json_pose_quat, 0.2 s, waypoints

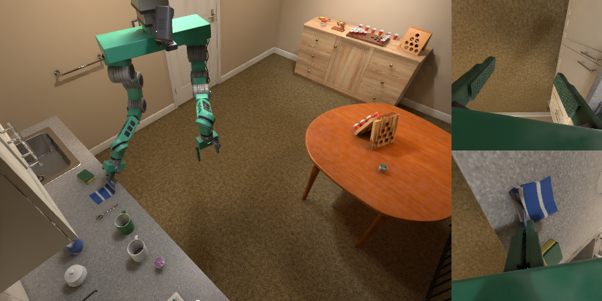R 296 -533 60, 14 -53 -84, 23 -81 55, 3. L 567 -7 254, 0 0 -100, 0 -100 0, 104. Base. Camera 1421 -411 1301, -58 35 -73, 52 86 0
{"right": {"position": [0.296, -0.533, 0.060], "rotation": [0.283, 0.949, 0.130, 0.036], "gripper": 0.003}, "left": {"position": [0.567, -0.007, 0.254], "rotation": [0.000, 1.000, 0.000, 0.000], "gripper": 0.104}, "base": [0.000, 0.000, 0.000]}

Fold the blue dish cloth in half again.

{"right": {"position": [0.306, -0.561, 0.070], "rotation": [0.158, 0.978, 0.135, 0.021], "gripper": 0.000}, "left": {"position": [0.568, -0.008, 0.255]}}
